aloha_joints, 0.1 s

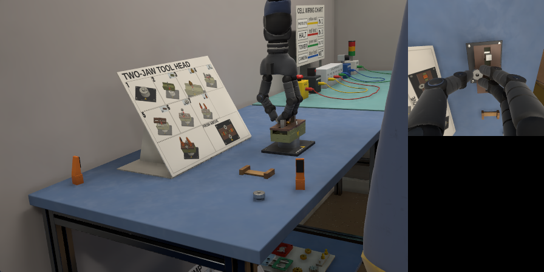R joints 116 38 -120 99 -73 17 -49, 805 -262 958, 1 1 -100, -96 -29 -1, 10, tips 0 -17 176, 15 16 178, -15 15 177. Torso joints 631. Camera -172 577 1233, 83 -50 -25, -53 -85 -7
[2.021, 0.661, -2.099, 1.723, -1.270, 0.304, -0.850, 0.07, 0.000, -0.017, 0.176, 0.015, 0.016, 0.178, -0.015, 0.015, 0.177, 0.631]

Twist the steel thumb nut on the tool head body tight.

[2.017, 0.658, -2.094, 1.724, -1.278, 0.298, -0.796, 0.00, 0.000, 0.006, 0.165, 0.015, -0.001, 0.170, -0.015, 0.000, 0.171, 0.631]
